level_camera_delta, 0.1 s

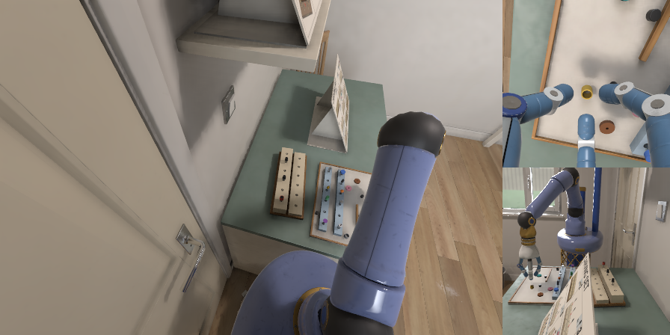R 494 713 416, 0 100 -1, -87 0 49, 29, tips 0 -23 146, 19 12 146, -19 11 146. Base. Camera 783, 0 80 60, 100 0 0

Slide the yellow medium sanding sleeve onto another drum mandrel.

R499515508501490500500t500500500i500500500m500500500 B500500500
